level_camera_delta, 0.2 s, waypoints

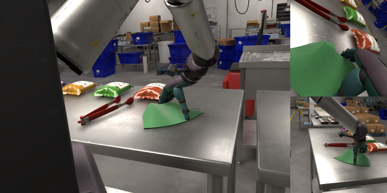R 77 279 777, -4 100 5, -58 -6 81, 96, tips 15 -17 121, 21 109 122, 4 110 123, -12 111 120, -28 108 100. Camera 297, -2 27 96, 100 7 0

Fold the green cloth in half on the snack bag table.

R500505500500500500500t500501500i500500500m500500500r500500500l500500500
